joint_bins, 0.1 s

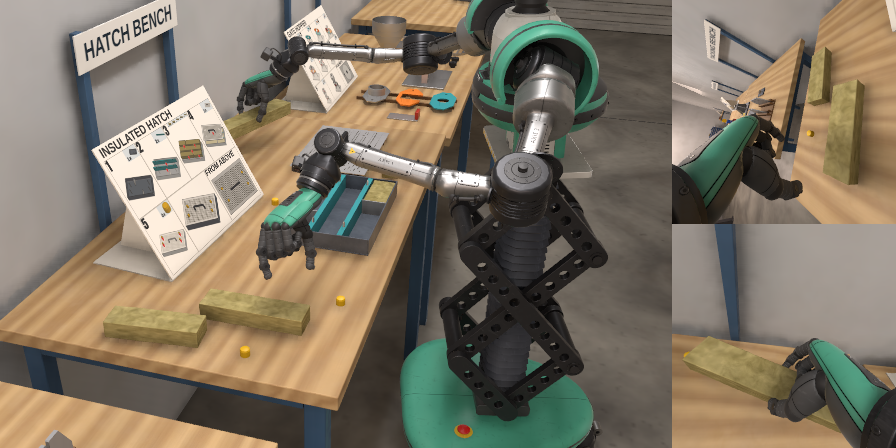R joints 51 43 -39 72 38 -58 59, 668 -347 109, 20 29 -94, 82 -57 0, 32, tips 15 14 125, 15 78 125, 6 45 62, -10 42 56, -22 42 51. L joints 31 66 -30 104 24 -87 50, 491 479 140, -13 34 -93, -85 -53 -7, 45, tips 15 -6 125, 15 -88 126, 6 -44 74, -10 -40 66, -21 -39 60. Torso joints 306. Base. Camera 385 1581 831, 2 -88 -48, -100 -3 1

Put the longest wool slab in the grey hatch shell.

119 136 130 147 126 124 137 45 128 128 128 128 128 128 128 128 128 128 128 128 128 128 128 128 129 128 129 128 128 128 119 128 128 128 128 128 128 128 128 128 128 128 128 128 128 128 128 128 128 128
